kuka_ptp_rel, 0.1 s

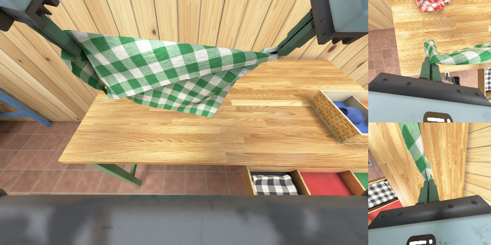R joints 142 48 -72 117 -88 103 -23, 480 -212 1124, 46 1 -89, 89 2 46, 2. L joints 150 53 -81 117 -80 97 47, 468 229 1128, 41 -6 -91, -31 -95 -8, 3. Torso joints 354. Base. Head 0 55. Camera 204 0 1244, 57 0 -82, 0 -100 0

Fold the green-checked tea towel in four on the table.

R: PTP_REL {A1 -0.91, A2 -0.43, A3 -0.52, A4 -1.40, A5 -0.74, A6 -0.50, A7 -0.98}
R: GRIP(0.0)
L: PTP_REL {A1 -1.09, A2 -0.30, A3 -0.54, A4 -0.46, A5 -1.26, A6 -0.91, A7 -0.40}
L: GRIP(5.7)
